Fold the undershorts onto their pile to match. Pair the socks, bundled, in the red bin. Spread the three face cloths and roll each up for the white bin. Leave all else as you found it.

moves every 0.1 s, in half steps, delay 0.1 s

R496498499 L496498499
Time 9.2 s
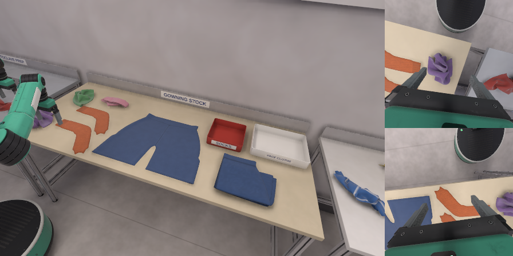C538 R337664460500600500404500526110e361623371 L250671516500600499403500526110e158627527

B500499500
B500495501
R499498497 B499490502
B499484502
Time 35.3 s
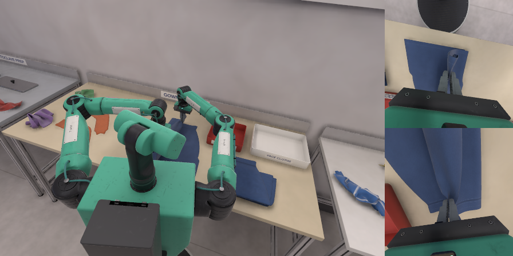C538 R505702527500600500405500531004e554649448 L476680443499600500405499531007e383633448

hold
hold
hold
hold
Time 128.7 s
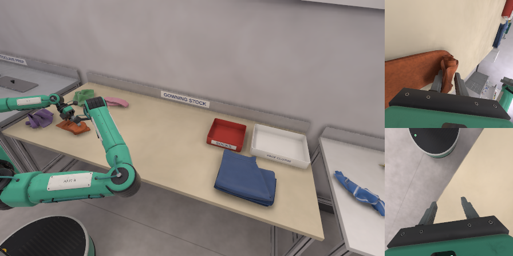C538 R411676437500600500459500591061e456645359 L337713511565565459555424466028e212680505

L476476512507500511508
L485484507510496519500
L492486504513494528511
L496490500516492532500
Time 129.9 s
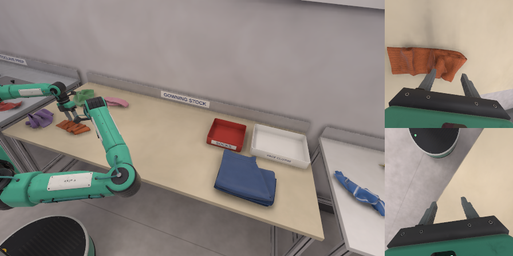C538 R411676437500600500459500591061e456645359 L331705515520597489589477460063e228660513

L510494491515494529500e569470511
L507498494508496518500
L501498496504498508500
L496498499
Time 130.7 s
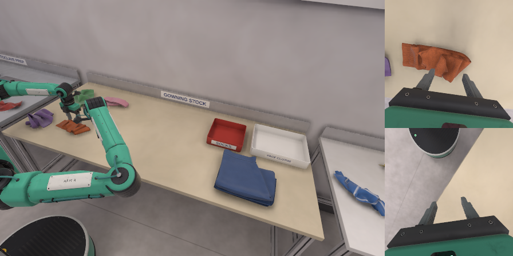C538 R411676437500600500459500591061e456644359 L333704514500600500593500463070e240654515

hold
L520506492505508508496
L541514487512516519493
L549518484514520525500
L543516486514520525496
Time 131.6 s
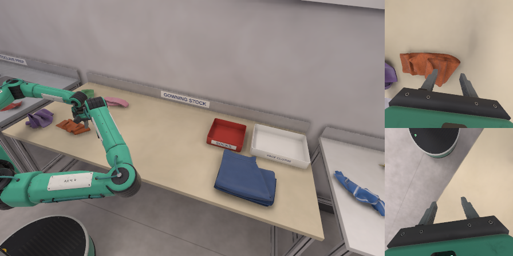C538 R411676437500600500459500591061e456645359 L345710510477596516580528447056e266649514

L503514499510512514500e536478490
L498514499504504506500
L495514502503500503500
L495516502
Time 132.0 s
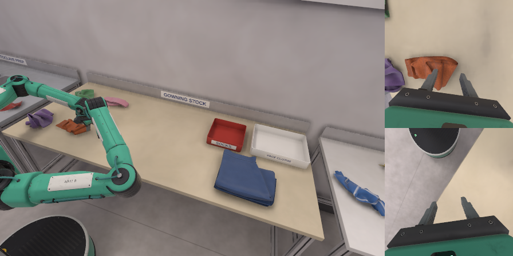C538 R411676437500600500459500591061e456645359 L347713510469592525571540443056e274644512

L495516502502500501500
L495514502502500501500
L490514505501500503500
L490514505501500503500
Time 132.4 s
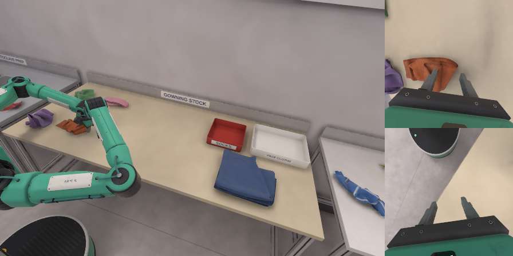C538 R411676437500600500459500591061e456645359 L346717511467591526571542443056e274646512

L492508504502500501500
hold
hold
L499500497502500501493
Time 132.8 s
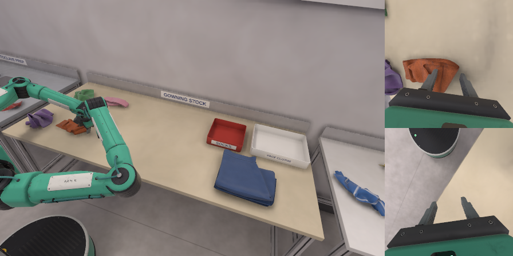C538 R411676437500600500459500591061e456645359 L345719512466590527570543444056e274647512

L499502497502500501487
L501502496
L501500498499500502493
L499500497501500503500
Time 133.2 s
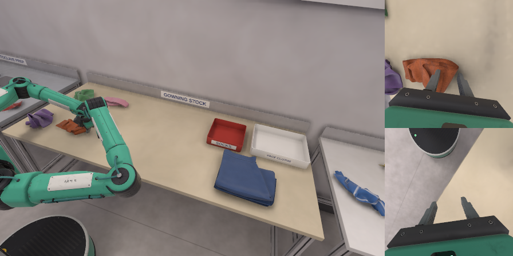C538 R411676437500600500459500591061e456645359 L345719512466590528570544444043e275647512

L500502496502500501493
L501502496502500501500
L501502496501500503493
hold
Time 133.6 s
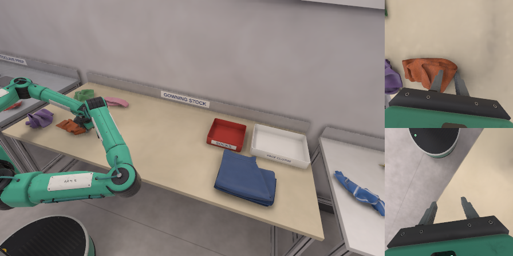C538 R411676437500600500459500591061e456645359 L346720511464589529570546444029e276647511

L501502498502500501494
L501502498
L501502496502500501494
hold
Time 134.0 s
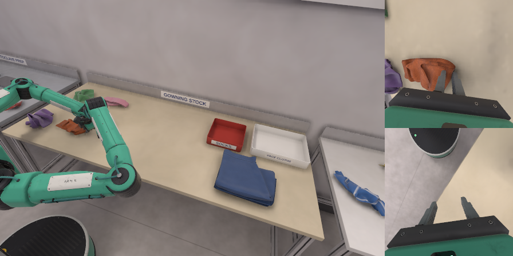C538 R411676437500600500459500591061e456645359 L347721511463588529569547445016e278648511

L499502497
L499500497500500500497
hold
hold
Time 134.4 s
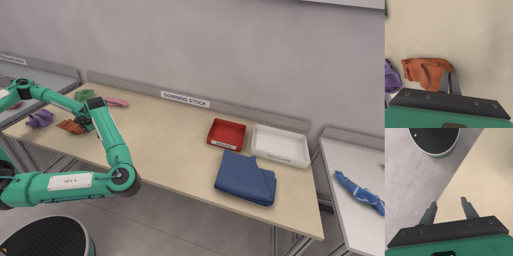C538 R411676437500600500459500591061e456645359 L347721510463588530569548445005e279648510

L498500499500500500495
hold
hold
hold
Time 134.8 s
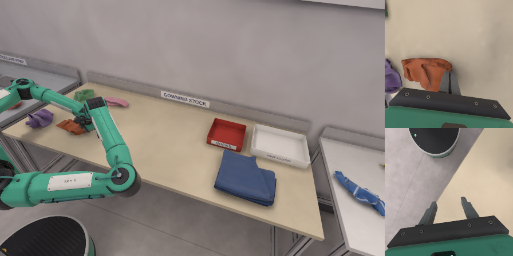C538 R411676437500600500459500591061e456645359 L347721510463588530569548445003e279648510

hold
hold
L496500500
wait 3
L498498499
L498496499
L496490499495494492500
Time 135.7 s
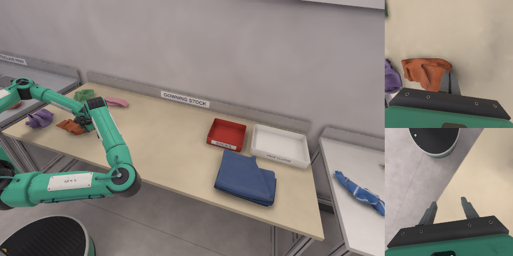C538 R411676437500600500459500591061e456645359 L347721510463588530569548445003e279648510

L494482500490488486500
L489474502488484481500
L487468501488484481500
L487468501486484480500
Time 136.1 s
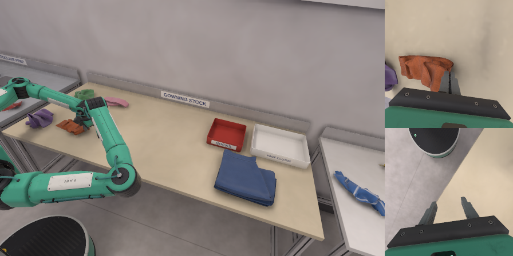C538 R411676437500600500459500591061e456645359 L346717511470593521578536449003e273648512

L486470503488484481500
L485476505489488479500
L483480505488492476500
L483482505488494476500
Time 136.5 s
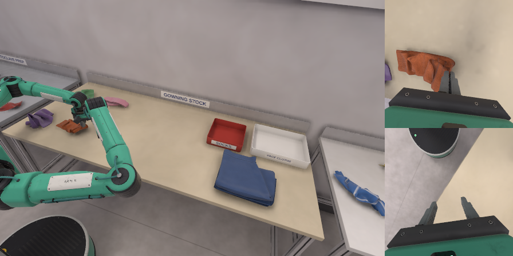C538 R411676437500600500459500591061e456645359 L343712511483598510587520454003e262647514

L483482506488494476500
L483484506488494476500
L481486506488494474500
L480488508488494474500
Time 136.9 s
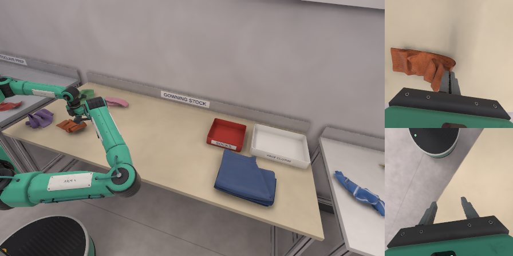C538 R411676437500600500459500591061e456645359 L340708513500600501591500458003e248650515

L480488508488492474500
L480490508488492474500
L478492507490494475500
L476496506489498477500
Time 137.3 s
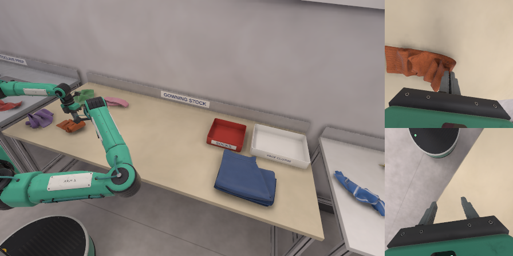C538 R411676437500600500459500591061e456645359 L336706515519598493591479463003e234654514

L476498508490500475500
L475502510490500475500
L473502509490500475500e437518481
L474504507490500475500
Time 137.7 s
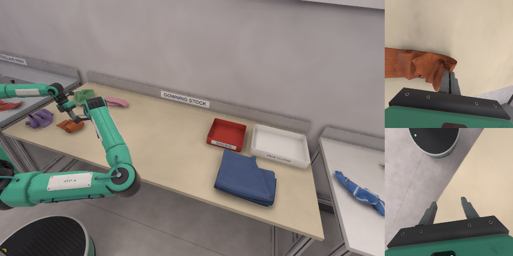C538 R411676437500600500459500591061e456645359 L331707517536592486586461466003e221659511

L473504509491500473500
L476506508488500474500
L476506506490500475500
L479506505491502478500
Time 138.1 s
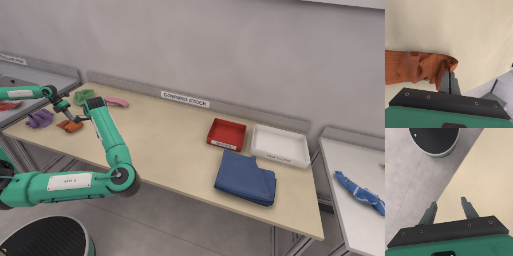C538 R411676437500600500459500591061e456645359 L326708519553583479577444470003e208663506

L479508505492502480500
L481510506494500483500
L483514506493500485500
L483514505494500483500
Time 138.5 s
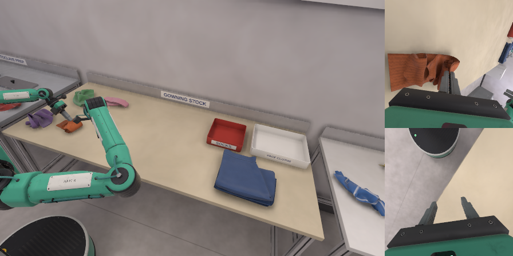C538 R411676437500600500459500591061e456645359 L322710520563573475568432473003e200667502

L485512505494500483500
L490508503495500490500
L496502499
hold
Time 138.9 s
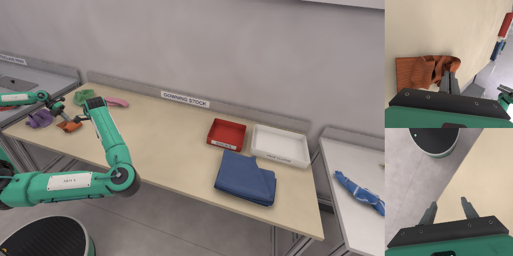C538 R411676437500600500459500591061e456645359 L319713521570566472561425476003e196670499

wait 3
L501498498
L501496498
hold
hold
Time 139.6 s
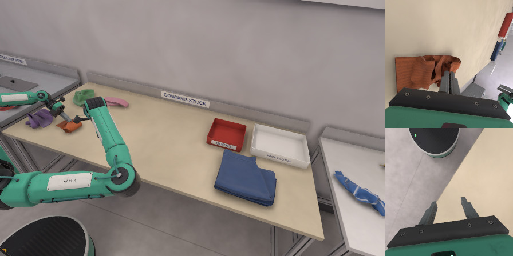C538 R411676437500600500459500591061e456645359 L319713521570566472562425476003e196670499

hold
L492500499504500508500
L484502503506500517500
L482502504509500521500
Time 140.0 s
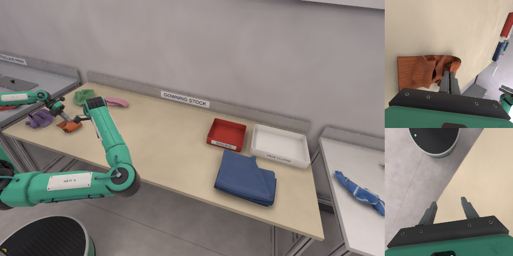C538 R411676437500600500459500591061e456645359 L318713521567569473564428475003e196670499

L482504502509500521500
L485504501509500521500
L484504503509500522500
L484506503508498524500
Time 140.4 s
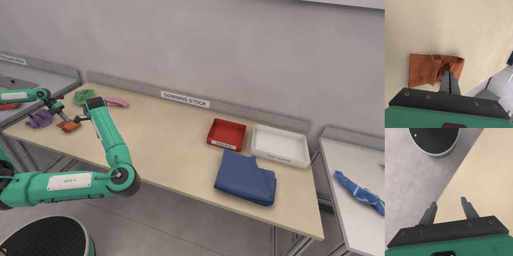C538 R411676437500600500459500591061e456645359 L315714522556580478574440470003e197667500

L486508503508498524500
L487510501510500525500
L487512501511500523500
L493506502507500515500
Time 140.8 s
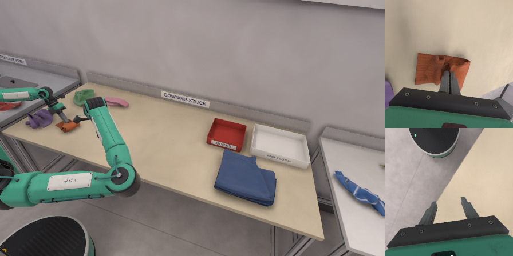C538 R411676437500600500459500591061e456645359 L312716523540590484584457467003e200664502

hold
hold
hold
hold
L496498499500500500510
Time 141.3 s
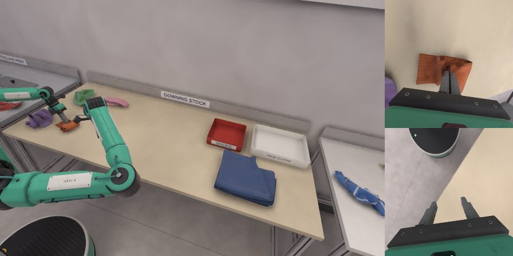C538 R411676437500600500459500591061e456645359 L311717523536592486586461466003e202663504

L496498499500500500511
L496496499
L496494499
L496488500502500505500
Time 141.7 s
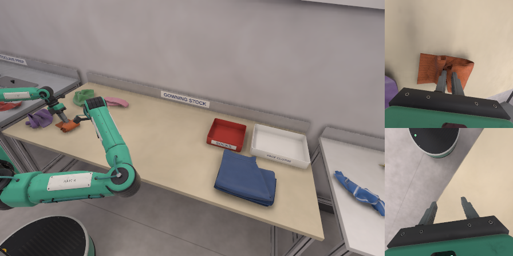C538 R411676437500600500459500591061e456645359 L311716524536592486586461466014e202663503

L496480500505500510504
L496472499506500513500
L496468499506500513500e515474510
L496466499504500512500e517474511
